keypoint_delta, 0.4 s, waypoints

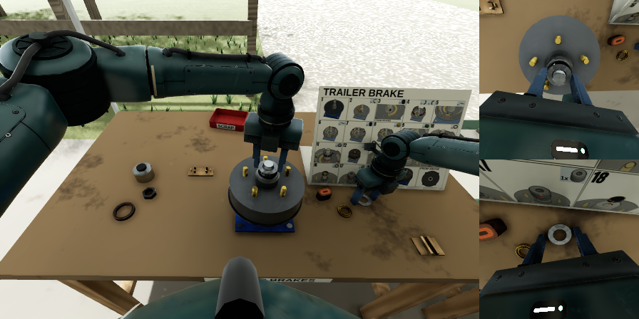R 372 526 377, 0 100 0, 97 0 26, 56. L 68 357 354, 0 100 0, 96 0 -26, 45. Base. Head 0 44. Camera 1338, 0 69 72, 100 0 0

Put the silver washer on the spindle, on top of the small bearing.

R500503500496500498505500500 L500515500494499501506499498 B500500500
